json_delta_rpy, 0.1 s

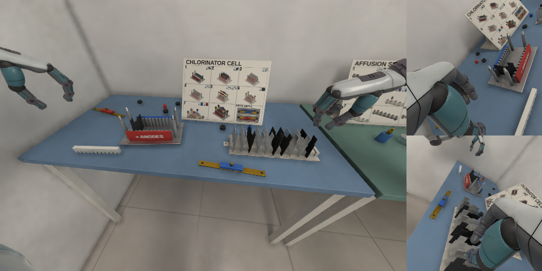R 731 -198 162, 0 13 -99, -3 99 13, 4, tips 21 40 153, 24 75 155, 9 54 93. L 470 661 206, 0 0 -100, -97 26 0, 50, tips 22 -23 153, 30 -93 154, 6 -93 154. Camera 258 31 413, 71 28 -65, 37 -93 0

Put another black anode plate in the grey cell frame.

{"right": {"position": {"x": 1.0, "y": -1.1, "z": -11.1}}, "left": {"position": {"x": 0.1, "y": -0.1, "z": 0.0}}}
